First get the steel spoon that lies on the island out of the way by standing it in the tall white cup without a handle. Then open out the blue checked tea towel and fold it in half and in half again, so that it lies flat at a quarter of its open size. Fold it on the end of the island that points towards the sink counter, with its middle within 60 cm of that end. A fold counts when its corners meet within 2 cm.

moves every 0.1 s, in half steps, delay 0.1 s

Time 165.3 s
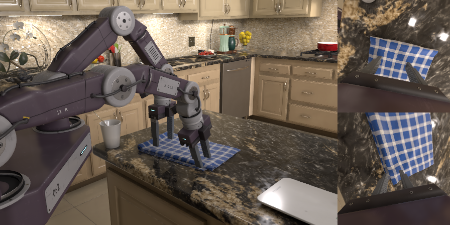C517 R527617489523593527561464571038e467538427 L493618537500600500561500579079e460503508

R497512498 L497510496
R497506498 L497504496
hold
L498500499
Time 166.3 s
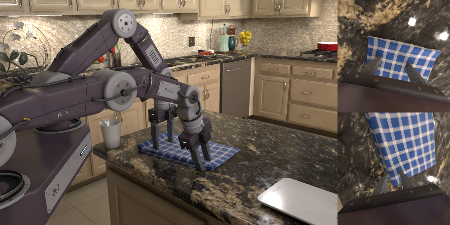C517 R527618490523593527561464571038e467540427 L492620537500600500562500579079e460504508

L485498506500504500500
L484500507500506500500
L485500506500506500500
L488498505
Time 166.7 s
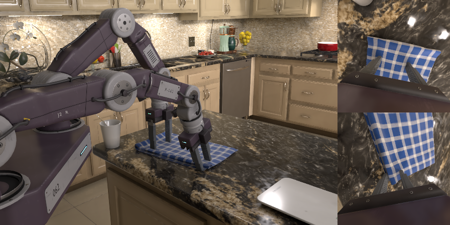C517 R527618490523593527561464571038e467540427 L489620539500600500564500577079e459504509

L491498504500502500500
L495500502
hold
hold
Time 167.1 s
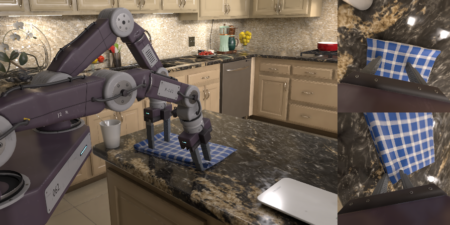C517 R527618490523593527561464571038e467540427 L488620539500600500565500576079e458503510

hold
L498490499
L498478499
L498460499
R496504495 L498450499
R494506494 L498462499
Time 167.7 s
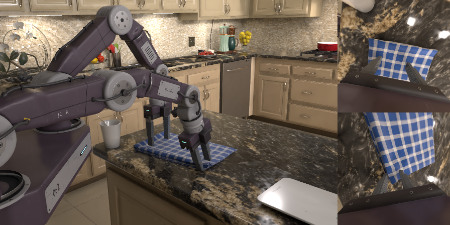C517 R527618490523593527561464571038e467539427 L488614540500600500565500576079e456499507

R492506493500500500495
R493506492
R491508491500500500489
R491508491
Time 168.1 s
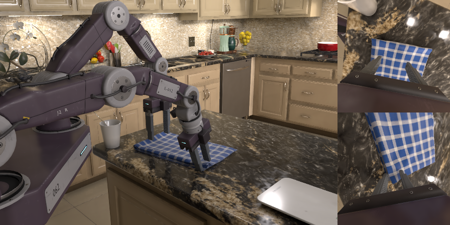C517 R526618489523593527560464571026e467536427 L488611540500600500565500576079e455499507

R493506492500500500494
R491506491
R493506492499500502494
hold
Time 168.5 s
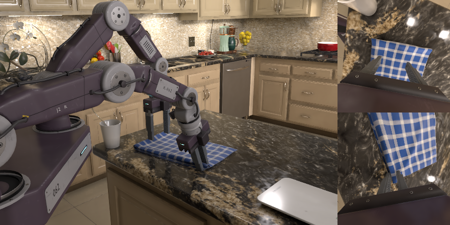C517 R525619488524593527560464571015e466534426 L488611540500600500565500576079e455499507

R496504495
hold
hold
R495498493 L519484495504514500460
R493492492 L541474493508526502460
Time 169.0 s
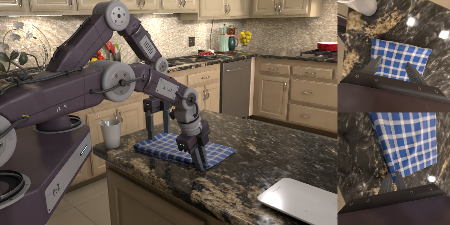C517 R525619487523593527561464571015e466533426 L490610539500600501568499574072e456498506

R492482489 L560474490511538501460
R492468486500500500506 L572480490512544500481
R494450478 L584486489513552501500
R499440465500500500517 L594492488515556502500
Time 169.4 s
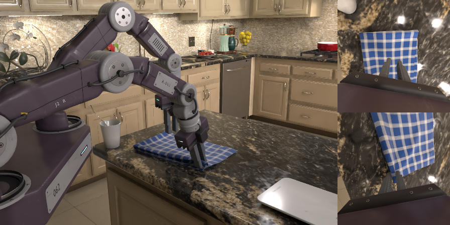C517 R524613485523593527561464571022e465525424 L505606538500600509587495548022e462501501

R514438446 L599496486518560501500
R529444431 L605498485519564499500
R537456434 L609500485519564499500
R532472447 L608504487519564499500
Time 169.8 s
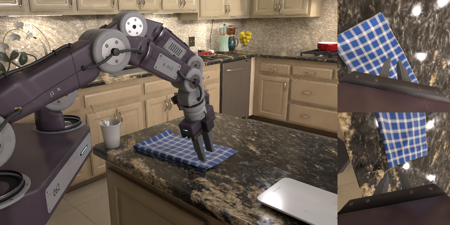C517 R529601473523593528561464571032e467515416 L528605535506598521600493504022e473509496

R517486469 L604510487519562499500
L598512488516560500500
L591516489516556500500
L584520489514550499500
